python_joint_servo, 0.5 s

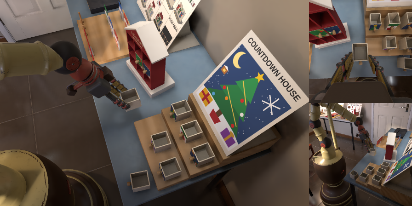R joints -18 -16 25 113 -14 34 28, 520 120 945, 42 -1 -91, 1 -100 1, 51. Torso joints 24. Base. Camera 474 -325 1639, 18 48 -86, 94 -35 0
arm.servo_j([-0.315, -0.274, 0.442, 1.967, -0.244, 0.601, 0.481])
arm.gripper.move(0.051)
torso.move(0.024)
base.move(0.000, 0.000, 0.000)

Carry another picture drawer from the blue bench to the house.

arm.servo_j([-0.450, -0.151, 0.396, 1.782, -0.275, 0.673, 0.542])
arm.gripper.move(0.041)
